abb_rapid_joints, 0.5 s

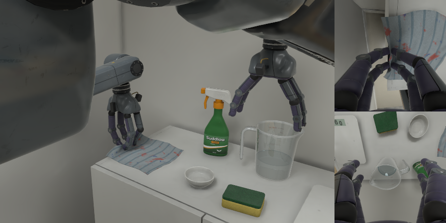R joints 65 30 -68 87 68 -97 -39, 704 -116 997, 0 0 -100, 0 100 0, 151, tips 22 -87 176, 22 87 176, -22 87 176, -22 -87 176. L joints 16 22 -13 89 30 -99 104, 622 325 820, 0 -10 -100, 1 -100 10, 0, tips 22 10 177, 22 -8 178, -22 -9 178, -22 10 177. Torso joints 741. Camera -94 -369 1290, 76 56 -34, 59 -81 1
T_ROB_R: MoveAbsJ [64.6,30.0,-68.1,86.8,67.6,-96.8,-38.8], vmax, fine, tool0;
T_ROB_R: g_MoveTo 151.3;
T_ROB_R: Set_thumb [22.1,-87.4,176.0];
T_ROB_R: Set_index [22.1,87.2,176.1];
T_ROB_R: Set_middle [-22.1,87.2,176.1];
T_ROB_R: Set_ring [-22.1,-87.2,176.1];
T_ROB_L: MoveAbsJ [16.3,21.9,-13.1,89.2,30.2,-99.2,103.7], vmax, fine, tool0;
T_ROB_L: g_MoveTo 0.0;
T_ROB_L: Set_thumb [22.1,9.6,177.1];
T_ROB_L: Set_index [22.1,-8.2,177.8];
T_ROB_L: Set_middle [-22.1,-8.7,177.9];
T_ROB_L: Set_ring [-22.1,10.3,177.2];
Set_torso [740.6];

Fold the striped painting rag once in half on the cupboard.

T_ROB_R: MoveAbsJ [64.5,30.0,-68.1,86.8,67.6,-96.7,-38.8], vmax, fine, tool0;
T_ROB_L: MoveAbsJ [19.7,20.5,-28.2,88.6,11.5,-103.9,113.9], vmax, fine, tool0;
T_ROB_L: g_MoveTo 0.3;
T_ROB_L: Set_thumb [22.1,-5.0,170.9];
T_ROB_L: Set_index [22.1,13.4,167.6];
T_ROB_L: Set_middle [-22.1,12.1,168.3];
T_ROB_L: Set_ring [-22.1,-8.0,168.5];
